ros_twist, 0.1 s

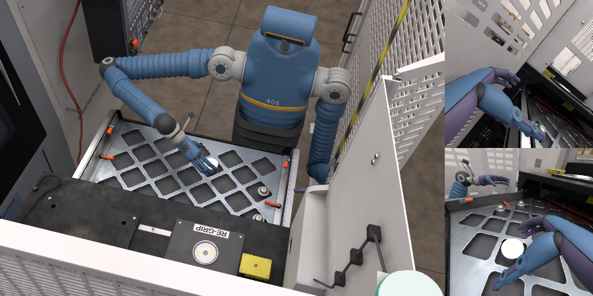R 397 -222 66, -34 52 -79, 81 59 4, 116, tips 15 -27 139, 23 111 142, 6 111 142, -11 112 137. L 554 192 117, 50 -86 -10, -86 -50 -5, 116, tips 15 27 139, 23 -111 142, 6 -111 142, -11 -111 137. Camera 1445 -19 1460, -62 -8 -78, -22 97 7

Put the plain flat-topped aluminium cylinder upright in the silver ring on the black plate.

right_twist: {linear: {x: -0.022, y: 0.015, z: -0.062}, angular: {x: 0.00, y: 0.00, z: 0.00}}
right_gripper: {position: 0.116}
right_thumb: {thumb_x: 0.000, thumb_y: 0.000, thumb_z: 0.000}
right_index: {index_x: 0.000, index_y: 0.000, index_z: 0.000}
right_middle: {middle_x: 0.000, middle_y: 0.000, middle_z: 0.000}
right_ring: {ring_x: 0.000, ring_y: 0.000, ring_z: 0.000}
left_twist: {linear: {x: 0.000, y: 0.000, z: 0.000}, angular: {x: 0.00, y: 0.00, z: 0.00}}
left_gripper: {position: 0.116}
left_thumb: {thumb_x: 0.000, thumb_y: 0.000, thumb_z: 0.000}
left_index: {index_x: 0.000, index_y: 0.000, index_z: 0.000}
left_middle: {middle_x: 0.000, middle_y: 0.000, middle_z: 0.000}
left_ring: {ring_x: 0.000, ring_y: 0.000, ring_z: 0.000}
